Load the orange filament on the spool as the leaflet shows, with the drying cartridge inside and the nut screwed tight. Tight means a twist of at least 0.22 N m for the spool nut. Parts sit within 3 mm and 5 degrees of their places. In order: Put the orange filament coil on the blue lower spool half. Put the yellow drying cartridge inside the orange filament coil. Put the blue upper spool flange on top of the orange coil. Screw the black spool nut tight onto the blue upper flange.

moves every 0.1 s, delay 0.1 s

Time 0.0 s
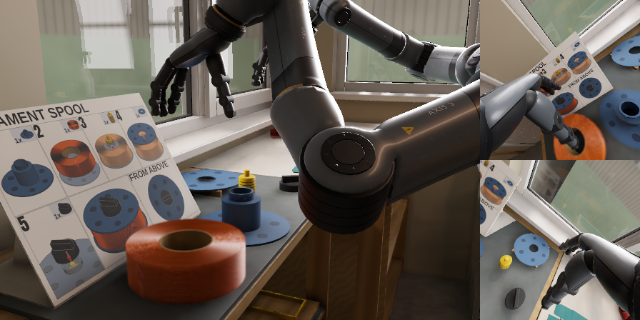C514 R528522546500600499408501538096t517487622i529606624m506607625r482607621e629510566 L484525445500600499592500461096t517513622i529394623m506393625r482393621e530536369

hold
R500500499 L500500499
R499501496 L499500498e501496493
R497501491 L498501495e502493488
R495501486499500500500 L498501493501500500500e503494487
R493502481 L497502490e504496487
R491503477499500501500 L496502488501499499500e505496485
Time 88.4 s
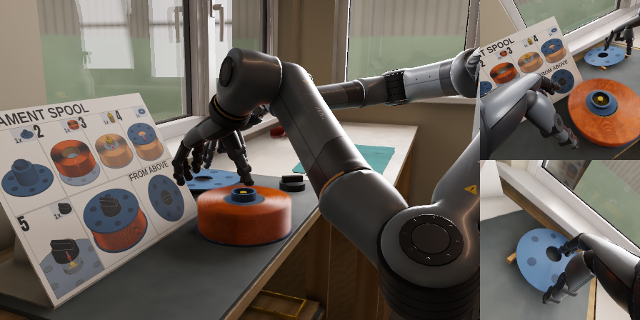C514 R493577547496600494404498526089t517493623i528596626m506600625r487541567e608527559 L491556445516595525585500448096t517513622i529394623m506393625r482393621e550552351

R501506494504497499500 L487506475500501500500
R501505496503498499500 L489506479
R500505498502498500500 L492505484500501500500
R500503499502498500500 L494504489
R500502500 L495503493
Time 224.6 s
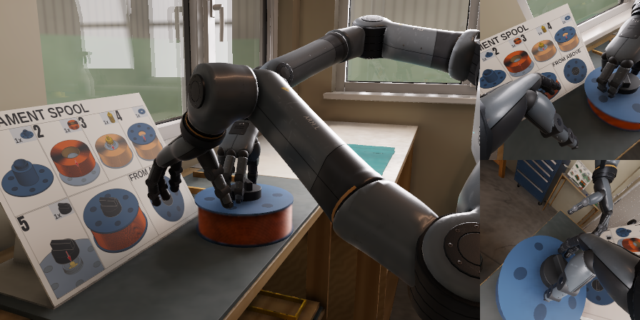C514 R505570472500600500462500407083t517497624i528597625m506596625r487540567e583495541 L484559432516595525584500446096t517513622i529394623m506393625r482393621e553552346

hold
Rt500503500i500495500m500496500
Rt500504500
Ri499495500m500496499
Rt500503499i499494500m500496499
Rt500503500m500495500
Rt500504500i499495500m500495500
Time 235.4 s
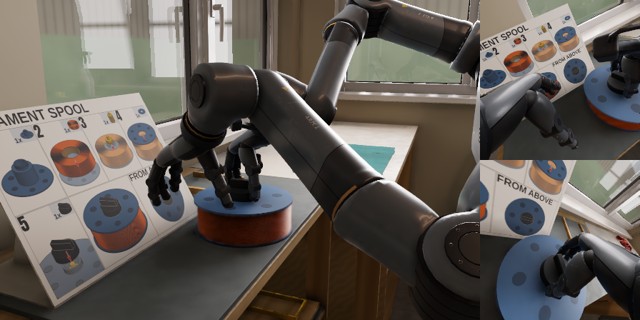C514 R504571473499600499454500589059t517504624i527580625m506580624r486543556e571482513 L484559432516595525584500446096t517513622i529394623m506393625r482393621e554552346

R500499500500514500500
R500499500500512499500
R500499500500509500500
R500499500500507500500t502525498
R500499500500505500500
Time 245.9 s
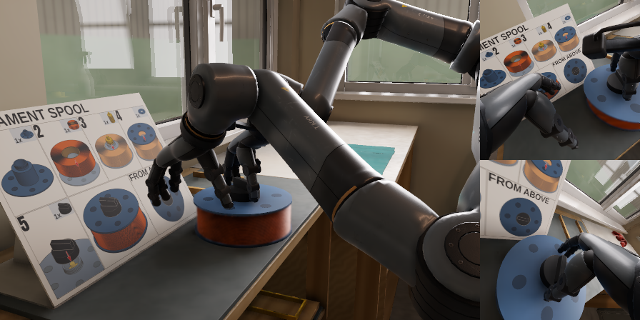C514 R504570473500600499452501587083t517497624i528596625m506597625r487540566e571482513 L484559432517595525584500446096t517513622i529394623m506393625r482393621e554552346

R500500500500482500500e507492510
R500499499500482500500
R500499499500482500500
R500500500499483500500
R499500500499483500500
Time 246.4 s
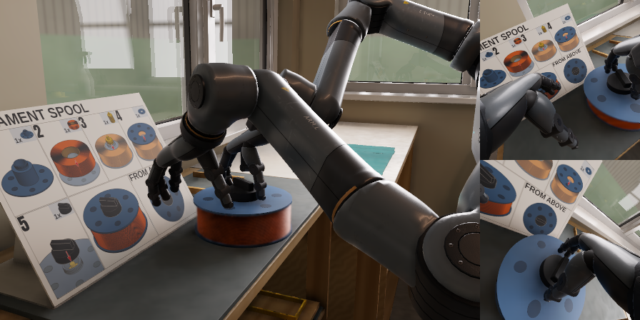C514 R504570473501600500427500569083t517497624i528596625m506597625r487540566e574480518 L484559432516595525584500446096t517513622i529394623m506393625r482393621e554552346

R500500500500482500500
R500500500500482500500
R500500500500482500500e508497512
R500500500499482501500
R500500499499482501500
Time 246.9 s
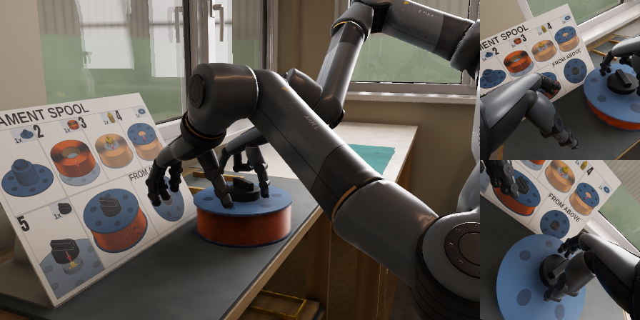C514 R504570473501600500409501541083t517497624i528596625m506597625r487540566e578479525 L484559432516595525584500446096t517513622i529394623m506393625r482393621e554552346

R500500500500482500500
R500500499500482500500
R500500499500482500500e507499509
R500500499499482500500
R500499499499482500500
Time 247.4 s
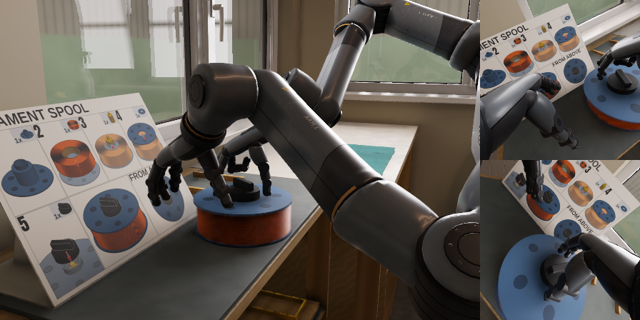C514 R504570472500600500400500505083t517497624i528596625m506597625r487540566e582479532 L484559432516595525584500446096t517513622i529394623m506393625r482393621e553552346

R500500500500482500500
R500500501500482500500
R500499500500482500500e504496503
R500499500500482500500
R500500499499483500500
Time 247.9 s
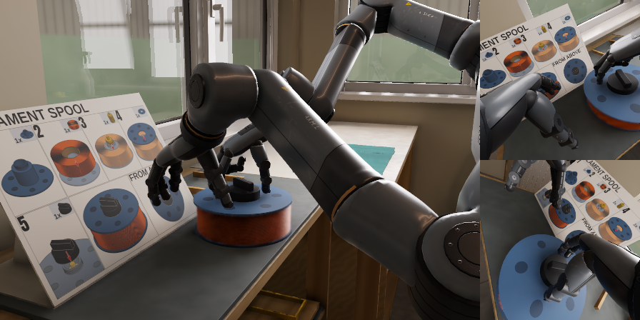C514 R504570473500600500404500471083t517497624i528596625m506597625r487540566e585478535 L484559432516595525584500446096t517513622i529394623m506393625r482393621e554552346

R501501499499483499500
R501501500500482500500e500485488
R500500500500483500500e499485486
R500499500500485500500e498489488
R499499500500488500500e499494493
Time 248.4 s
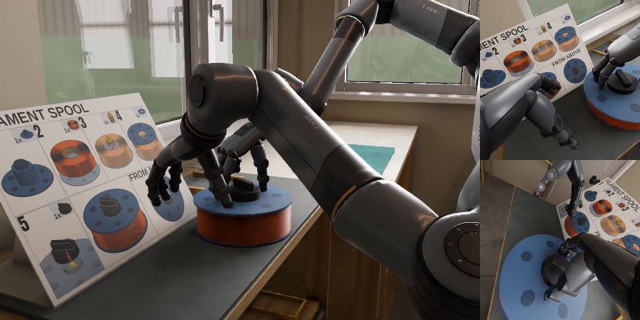C514 R504571472501600500418501443083t517497624i528596625m506597625r487540566e585472530 L484559432516595525584500446096t517513622i529394623m506393625r482393621e554552346

R500499500500490500500e498499497
R501500499501492500500
R500500499501494500500
R500500500500496500500
hold
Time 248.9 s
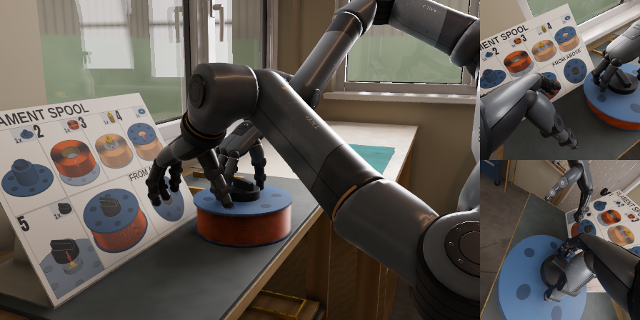C514 R504570472501600500426500432083t517497624i528596625m506597625r487540566e584475532 L484559432516595525584500446096t517513622i529394623m506393625r482393621e554552346

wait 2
Rt500503500i500497500m500497500
Rt500504500i500496500m500496500
Rt500504500i500496500m500495500
Rt500504500i500496500m500495500
Rt500504500i500495500m500495500
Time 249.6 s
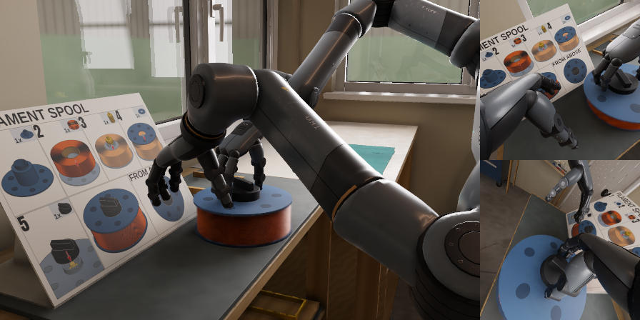C514 R504570472501600500426500432074t517501624i528592625m506592625r487540566e584475532 L484559432516595525584500446096t517513622i529394623m506393625r482393621e554552346

Rt500504500i500495500m500495500
Rt500504500i500495500m500495500
Rt500499500i500495500m500495500
Rt500498500i500495500m500495500
Ri500495500m500495500
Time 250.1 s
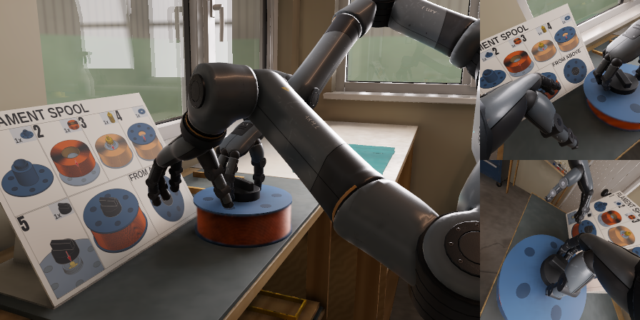C514 R504570472501600500426500432065t517503624i527585625m506585625r487540566e584475532 L484559432516595525584500446096t517513622i529394623m506393625r482393621e554552346

Ri500501500m500495500
Ri500500499m500499500
Rt500510501i500496500m500496499r500500499
Rt501519500i499491500m500492498r500500497
Rt501525498i499488499m500488497
Ri499488499r500500497
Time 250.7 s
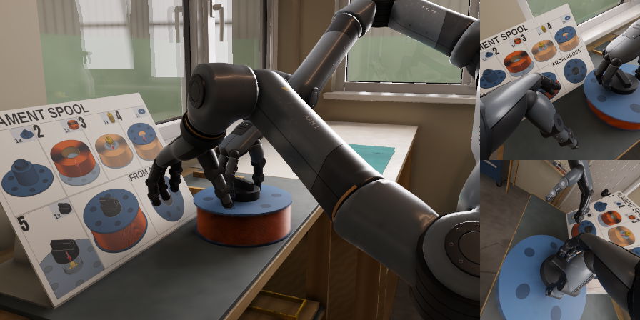C514 R504570472501600500426500432060t517505624i527583625m506581625r487540564e584475532 L484559432516595525584500446096t517513622i529394623m506393625r482393621e554552346

Rt502524498i499487499m500487497r500500497
hold
Rr500500497
hold
Rr500501497
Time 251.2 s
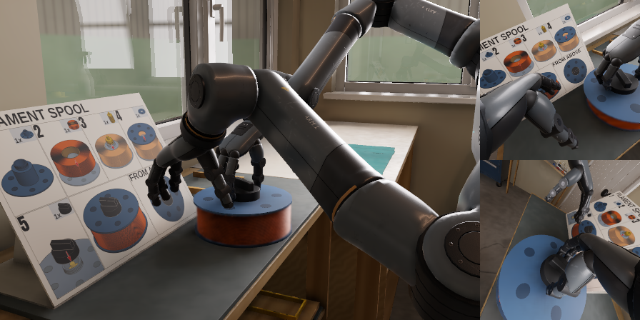C514 R504570472501600500426500432059t516505624i527582625m506581624r487541560e584475532 L484559432516595525584500446096t517513622i529394623m506393625r482393621e554552346

hold
hold
R500500500500502500500r500501499
R500500500500504500500
R500500500501507500500
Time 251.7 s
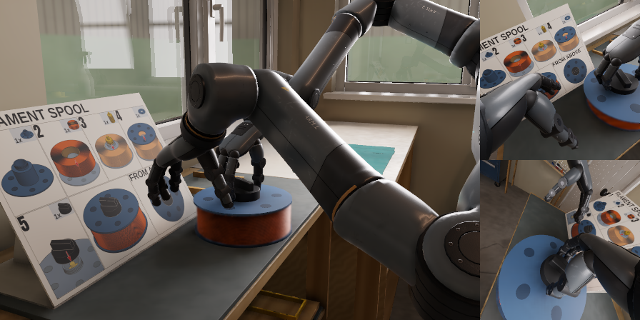C514 R504570472500600499425500434059t516505624i527582625m506581624r487542557e584474530 L484559432516595525584500446096t517513622i529394623m506393625r482393621e554552346

R501499500501509500500
R501499500500511499500
R501500500500513499500
R501500501500516500500
R500500502500518500500
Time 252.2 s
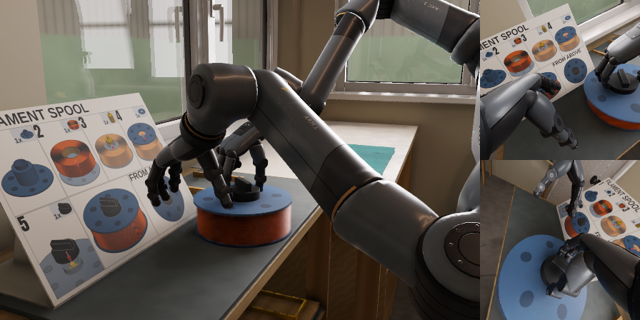C514 R504570472501600500412501452059t516505624i527582625m506581624r487542557e585473531 L484559432516595525584500446096t517513622i529394623m506393625r482393621e554552346

R500500501500519500500
R500500501500519500500
R500500501500517500500
R501499501500515500500e498501497
R500500501500513500500
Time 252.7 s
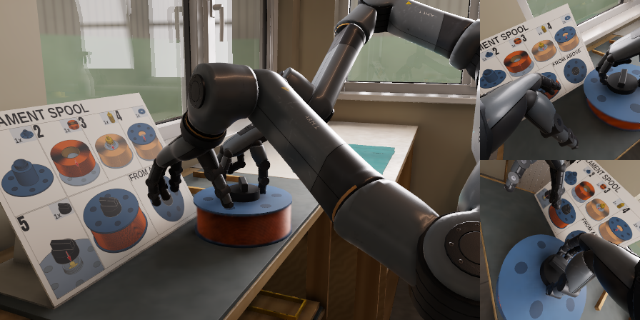C514 R504570473500600499401500483059t517505624i527582625m506581624r487542557e584478534 L484559432516595525584500446096t517513622i529394623m506393625r482393621e554552346

R500500500500510500500
R500500501500507500500
R500500501500505500500
hold
hold
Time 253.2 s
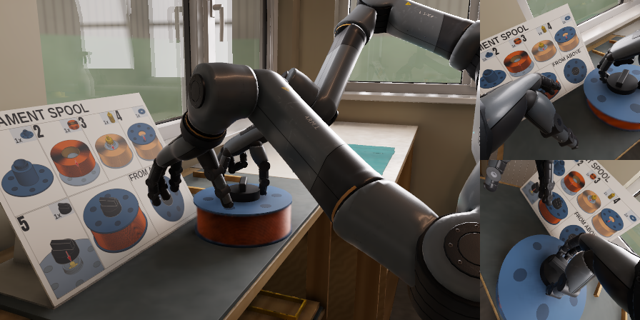C514 R504571473500600499400500495059t517505624i527582625m506580624r487542557e583479533 L484559432516595525584500446096t517513622i529394623m506393625r482393621e553552346

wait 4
R500499501500502499500
R500499501500505499500
R500499501501507500500
R501499501501508500500
R501499501500510500500t501524498m500489498r500501499
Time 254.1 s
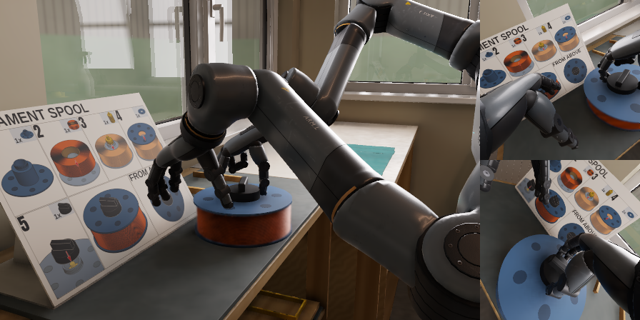C514 R504570473500600500400500503059t517505624i527582625m506580624r487542557e582479532 L484559432516595525584500446096t517513622i529394623m506393625r482393621e553552346

R501500500500512500500e495497492
R501499501500515500500
R501499501500517500500
R500499501500516500500
R500499501500513499500
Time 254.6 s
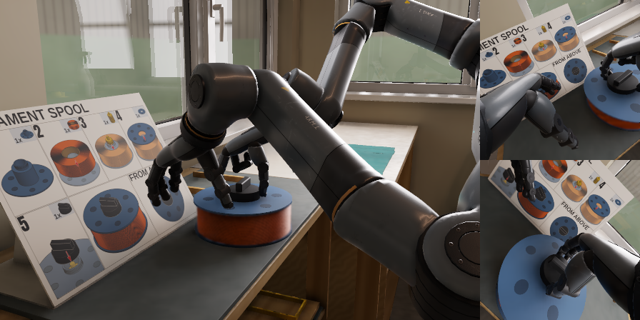C514 R504571473500600499403500525059t517505624i527582625m506581625r486543556e580478529 L484559432517595525584500446096t517513622i529394623m506393625r482393621e554552346

R500499501500511499500
R501499501500509500500
R501499501500507500500
R501499501500505500500e498497493
Re500496495
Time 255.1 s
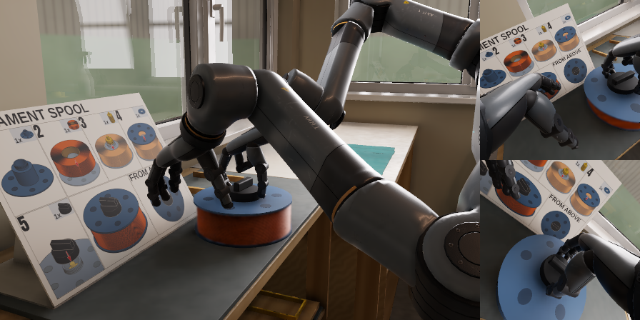C514 R504571473500600499410500544059t517505624i527582625m506581625r486543556e578478525 L484559432517595525584500446096t517513622i529394623m506393625r482393621e554552346

hold
hold
hold
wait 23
R500499500500502499500
R500499500500504499500
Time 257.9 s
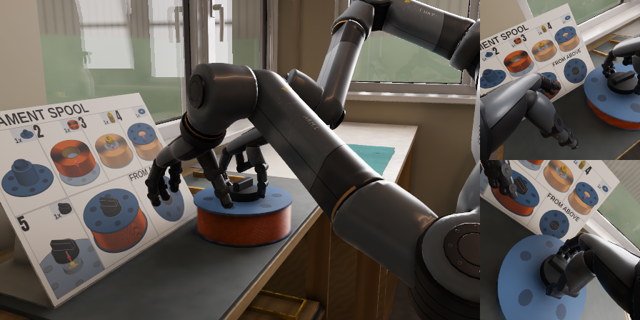C514 R504571473500600499411501547059t516505624i527582625m506581625r486543556e578478524 L484559432516595525584500446096t517513622i529394623m506393625r482393621e553552346

R500499500500506500500
R500499500500508500500
R501499500500509500500
R501499501500511500500
R501499501500512499500
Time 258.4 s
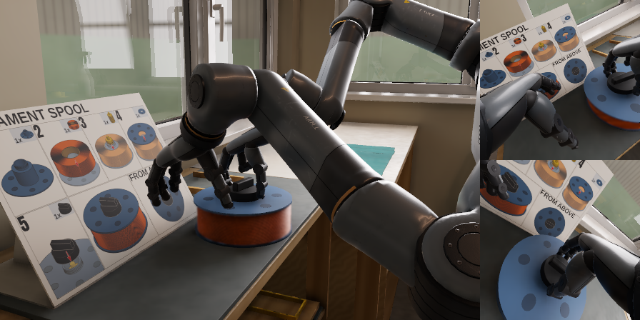C514 R504571473500600499419500559059t514505624i527582625m506581625r486543556e576479521 L484559432517595525584500446096t517513622i529394623m506393625r482393621e553552346

R501499501500512499500
R501500500500511500500t505524498i499488498
R501500500500509500500
R501500500500507499500
R501499500500505499500
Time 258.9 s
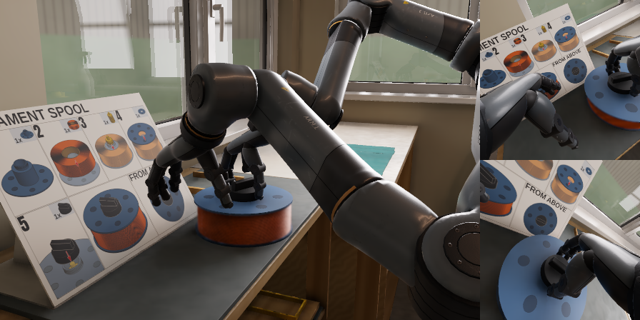C514 R504571473500600500430500572059t514505623i527581624m506581625r486543556e574480518 L484559432516595525584500446096t517513622i529394623m506393625r482393621e553552346

Rt506524499
hold
hold
hold
Rt506525499
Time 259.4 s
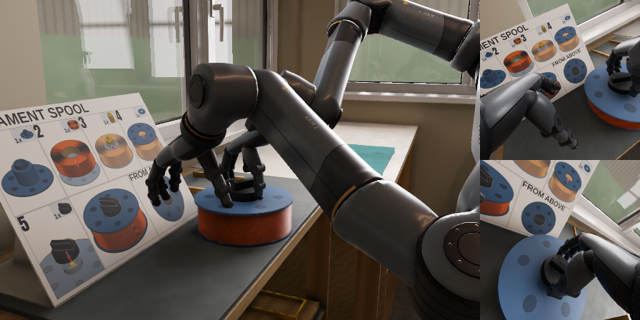C514 R504571473500600500432500573059t515505624i527581624m506581625r486543556e574480517 L484559432516595525584500446096t517513622i529394623m506393625r482393621e553552346

Rt507528498i499487499m500487498
Rt507534496i499484498m500484497
Rt507535495i499483497
R500500500m500484496
R500501500
hold
R500502499
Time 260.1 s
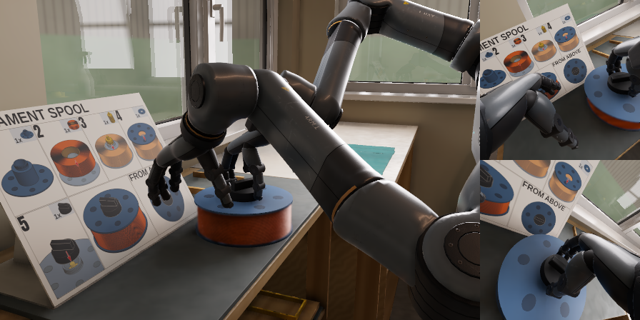C514 R504571473500600500432500573059t517505624i527581624m506580625r486543556e574480517 L484559432516595525584500446096t517513622i529394623m506393625r482393621e553552346

hold
R500502500
R500502500499502500500
R500502500500503500500
R500502500500504500500
R500502500500504500500
R500502500500505500500
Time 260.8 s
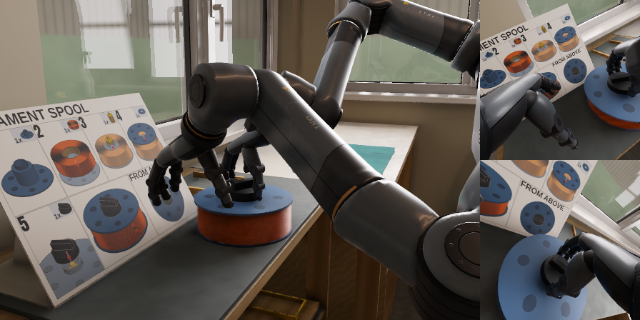C514 R504571473500600500434500575059t516505624i527581624m506580625r486543556e573480517 L484559432516595525584500446096t517513622i529394623m506393625r482393621e554552346

R500502500499506500500
R500502500499506500500e498499494
R500502500500505499500
R501502500500504499500
R501502500500504500500
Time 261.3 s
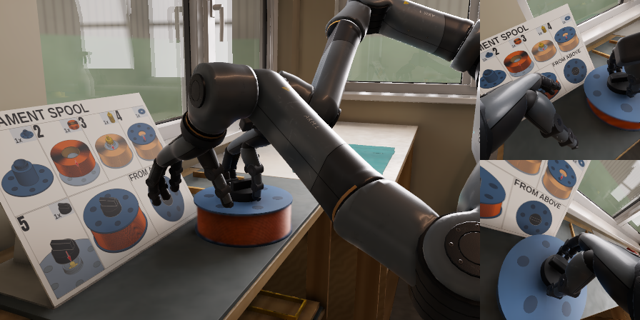C514 R504571473500600499439501579059t515505624i527581624m506580625r486543556e573480515 L484559432516595525584500446096t517513622i529394623m506393625r482393621e554552346

hold
hold
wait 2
Rt508535495m499484496
hold
hold
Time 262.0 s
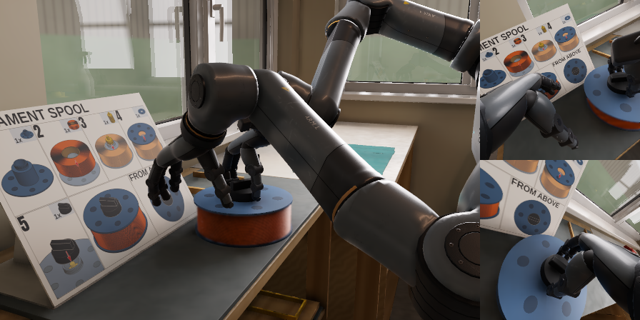C514 R504571473500600499441500581059t516505624i527581624m506580625r486543556e573480514 L484559432516595525584500446096t517513622i529394623m506393625r482393621e554552346

hold
hold
hold
hold
hold
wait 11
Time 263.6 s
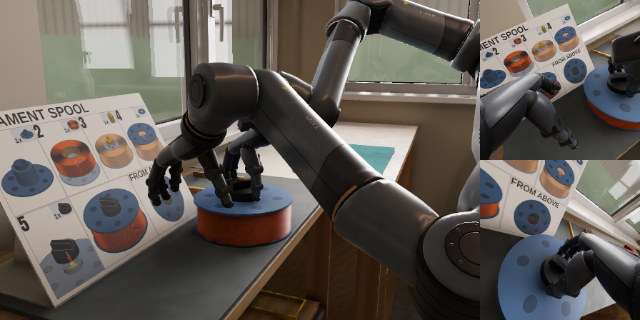C514 R504571473500600499441500581059t517505624i527581624m506580625r486543556e573480514 L484559432516595525584500446096t517513622i529394623m506393625r482393621e554552346

L500500501500501500500
L500501502500502501500
L501501502501504501500
R500502500 L502501503501506502500
L503502504501508502500
L504503505501509503500
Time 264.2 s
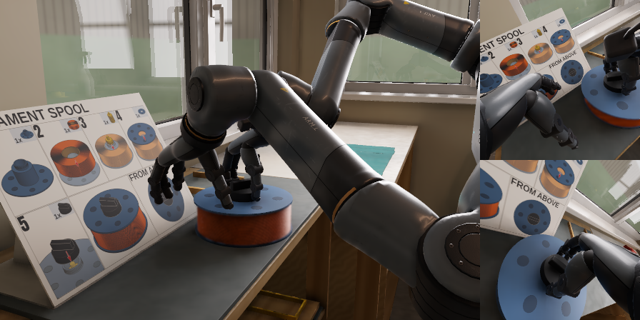C514 R504571473500600499441500581059t517505624i527581624m506580625r486543556e573480514 L485560434516596525579503439096t517513622i529394623m506393625r482393621e554552347

L504503505502511503500
L505503506502512504500
R499502499 L504504506502513504500
L504504507502514504500
L503504507502515504500
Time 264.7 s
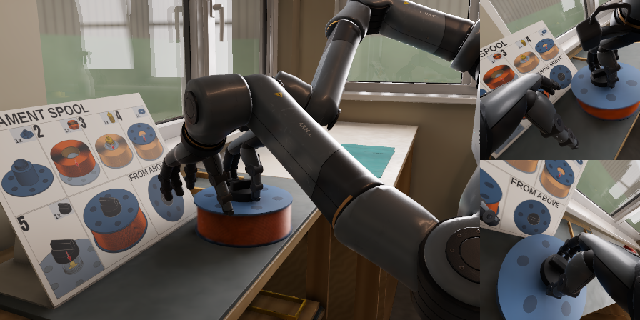C514 R504571473500600499441500581059t517505624i527581624m506580625r486543556e573480514 L487562437515596524562510422096t517513622i529394623m506393625r482393621e554553347

R500502500 L504505506502516505500
L504506505502516505500
L504507504502516505500
L504507504502516505500
L504506504502517505500
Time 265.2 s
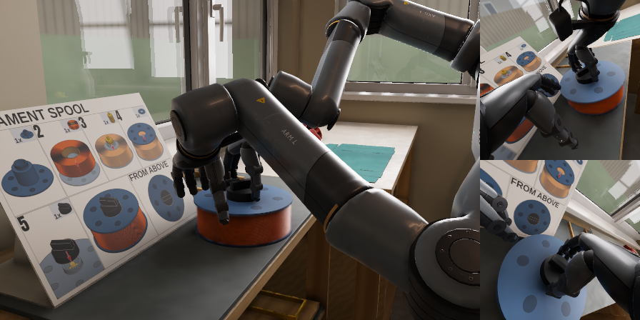C514 R504571473500600499441500581059t517505624i527581624m506580625r486543556e573480514 L490565440512596523535518408096t517513622i529394623m506393625r482393621e553555349

R499501500 L503505504502516505500
L502506503502516505500
L502506502502515504500
L501505502502514504500
L501505501501514504500
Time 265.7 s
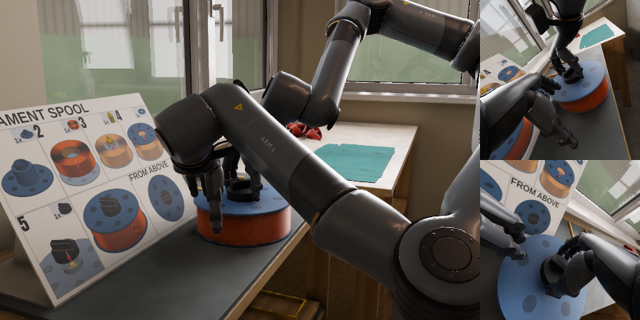C514 R504571473500600499441500581059t517505624i527581624m506580625r486543556e573480514 L491567442511597524506523403096t517513622i529394623m506393625r482393621e550555353

L501506501501513504500
R500501500 L501505501501511503500
L501505501501510503500
L500504501501508503500
L500503501501506502500
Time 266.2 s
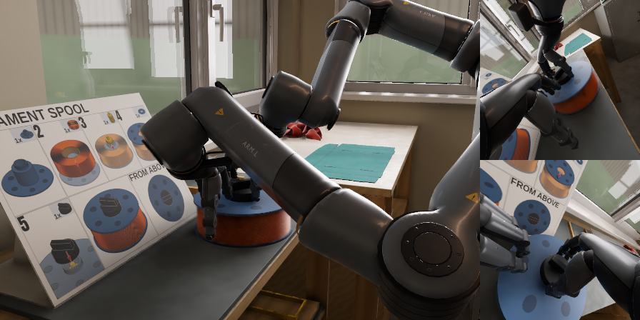C514 R504571473500600499441500581059t518505624i527581624m506580625r486543556e573480514 L492570442509597524484525404096t517513622i529394623m506393625r482393621e548555356

Rt504535495i499483498m499485497 L500502500501504501500
L500501499500503501500
L499501499
R499501500 L499502500
hold
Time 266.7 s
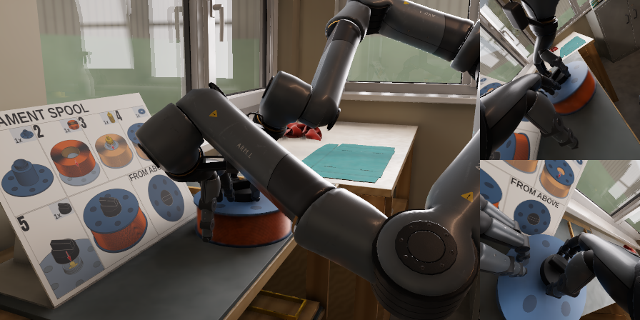C514 R504571473500600499441500581059t517505624i527581624m506580625r486543556e573480514 L492571442509597524479525405096t517513622i529394623m506393625r482393621e547555357

L500503500
L500504500
L500504500
L499505500
L500505500
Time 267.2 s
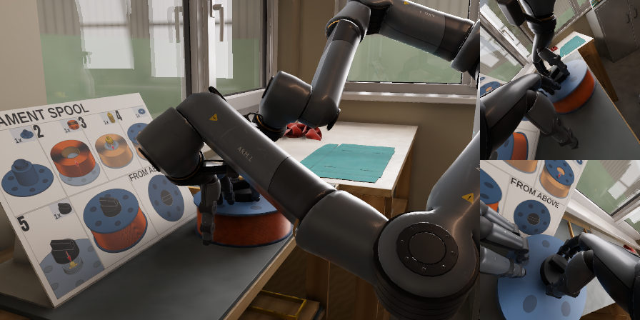C514 R504571473500600499441500581059t517505624i527581624m506580625r486543556e573480514 L492573442509597524479525405096t517513622i529394623m506393625r482393621e547556357

L500504500
L500503500
L499504501
hold
hold
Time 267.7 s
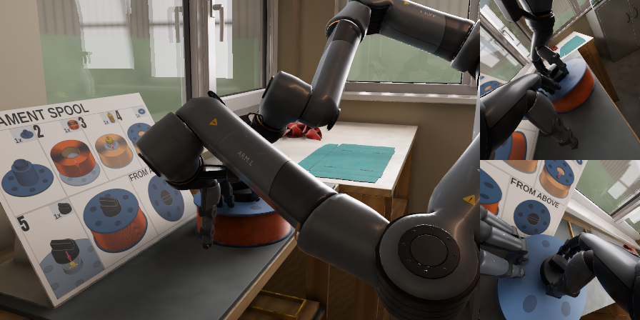C514 R504571473500600499441500581059t517505624i527582624m506580625r486543556e573480514 L492574442508597525479526406096t517513622i529394623m506392624r482393621e548556357

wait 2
R499501500500501500500 Lm500502500
R499501500500502500500
R499501500500503500500 Lm500503501
R499501501500503500500
R499501501500503499500
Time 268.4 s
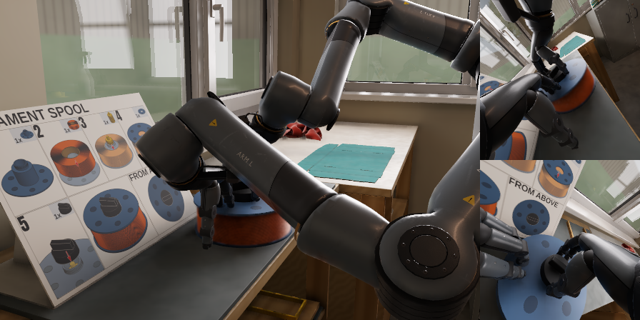C514 R504571473499600500444500583059t516505624i527581624m506580625r486543556e572481514 L492574442508597525479526406096t517513622i529394623m506392624r482393621e548556357

R500501501499504499500
R500501501499504500500 Lm500504501
R500501501500504500500
hold
R500501501500503500500 Lm500505501
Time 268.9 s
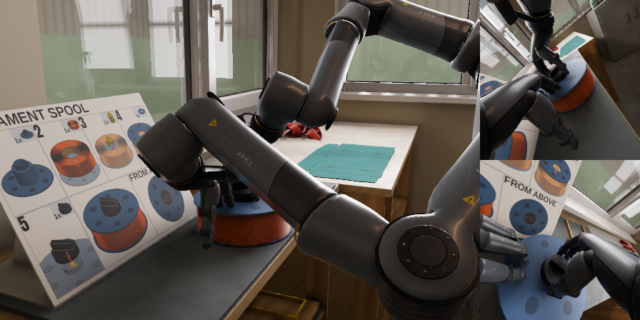C514 R504571473500600500447500585059t515505624i527581624m506581625r486543556e572481513 L492574442508597525479526406096t517513622i529394623m506391624r482393621e548556357

hold
hold
Rt509535495m499484496 Lm500506501
hold
hold
Lm500506502
hold
Lm500507502
hold
hold
Lm500507501
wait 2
Rt509535495m499484496 Lm500507501
hold
Lm500507501
